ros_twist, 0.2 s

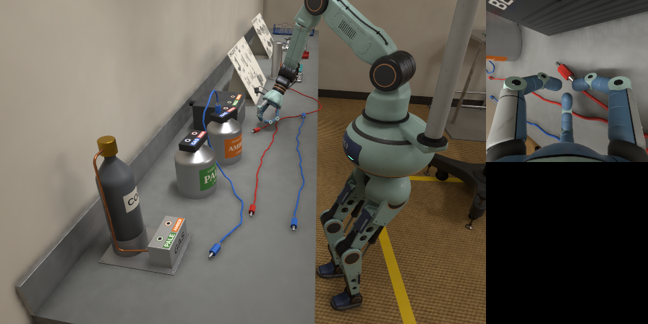R 390 -288 862, 54 38 -75, -62 -43 -66, 18, tips 0 -17 131, 15 9 130, -15 9 130. Base. Camera 687 1077 1516, -13 -84 -53, -99 15 1

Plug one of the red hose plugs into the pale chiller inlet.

twist: {linear: {x: 0.039, y: 0.032, z: -0.092}, angular: {x: -0.02, y: 0.01, z: -0.09}}
gripper: {position: 0.009}
thumb: {thumb_x: 0.000, thumb_y: 0.008, thumb_z: -0.003}
index: {index_x: -0.009, index_y: -0.005, index_z: -0.003}
middle: {middle_x: 0.009, middle_y: -0.005, middle_z: -0.003}
cmd_vel: {linear: {x: 0.000, y: 0.000}, angular: {z: 0.00}}
